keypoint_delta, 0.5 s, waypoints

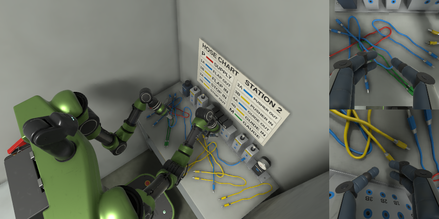R 153 1209 552, -11 99 11, -89 -15 44, 19, tips 0 -19 145, 12 17 146, -12 18 147. L -76 1135 671, 39 88 26, 48 4 -88, 25, tips 0 21 145, 12 -21 147, -12 -21 147. Base. Camera 1277, -8 85 52, 100 10 0

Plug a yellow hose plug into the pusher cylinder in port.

R456501498523499506506507457t500498500i500502500m500502500 L500500500498500504502500496t500501500i500499500m500499500 B500500500
